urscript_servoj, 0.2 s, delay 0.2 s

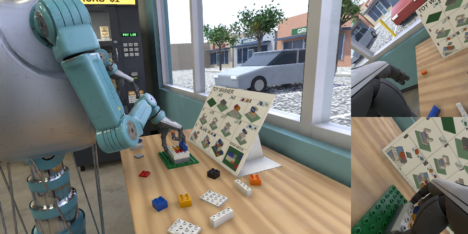R joints 18 8 -38 99 -23 -91 56, 449 -149 43, -6 -14 -99, 92 -40 0, 42, tips 14 7 124, 14 84 125, 6 45 63. L joints 18 -6 -27 137 -18 -115 15, 396 104 242, 0 0 -100, -100 0 0, 96, tips 15 12 123, 21 -106 124, 4 -106 125. Torso joints 318. Base. Camera -122 -809 385, 65 73 -24, 74 -67 -7
servoj([0.3125, 0.1473, -0.6706, 1.7261, -0.3963, -1.5884, 0.9854]) # right
rq_move(144) # right
set_thumb([0.014, 0.007, 0.124]) # right
set_index([0.014, 0.084, 0.125]) # right
set_middle([0.006, 0.045, 0.063]) # right
servoj([0.3195, -0.1128, -0.4736, 2.3908, -0.3223, -2.0124, 0.2535]) # left
rq_move(0) # left
set_thumb([0.015, 0.012, 0.123]) # left
set_index([0.021, -0.106, 0.124]) # left
set_middle([0.004, -0.106, 0.125]) # left
set_torso([0.318])
set_base([0.000, 0.000, 0.0000])

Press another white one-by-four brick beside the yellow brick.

servoj([0.3109, 0.1490, -0.6681, 1.7369, -0.3944, -1.5976, 0.9794]) # right
rq_move(113) # right
set_thumb([0.015, -0.001, 0.124]) # right
set_index([0.015, 0.095, 0.125]) # right
set_middle([0.006, 0.045, 0.066]) # right
set_base([0.000, 0.000, -0.0002])
